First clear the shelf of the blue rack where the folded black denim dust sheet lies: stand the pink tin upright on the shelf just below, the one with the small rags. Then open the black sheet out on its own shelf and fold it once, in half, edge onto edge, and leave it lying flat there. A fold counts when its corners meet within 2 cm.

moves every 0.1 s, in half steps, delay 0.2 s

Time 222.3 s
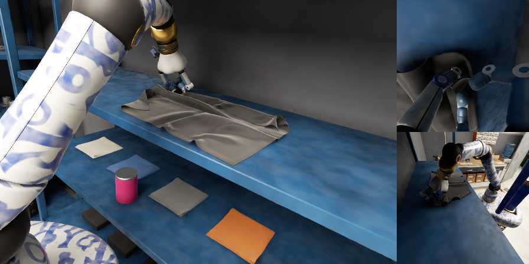C522 R488547449524589538593468516011t500502646i516509608m484509609e467499346

Rt500486506
R498506500
R498500498502506502500t500486506
R500492494506514504500
R503484486510520505500t500488505
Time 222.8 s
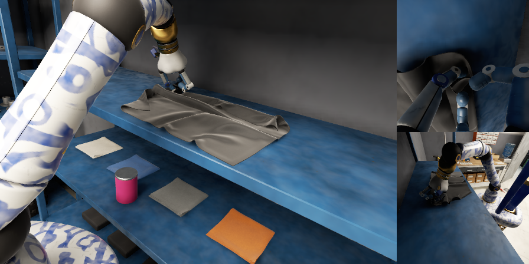C522 R488546449524590537594468515010t500499647i516509608m484509609e467499345

R508480481512522505500
R510474479512522503500t500497501
R514470479514520503500t500508497
R517466483514518501500t500511495
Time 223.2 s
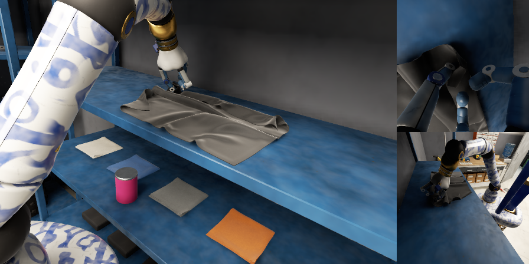C522 R489542446528587540596471498017t500488652i516509608m484509609e463495340

R521464486514516497500t500510496
R523464490512514495500
R521470492510510497500
R512480495506506498500
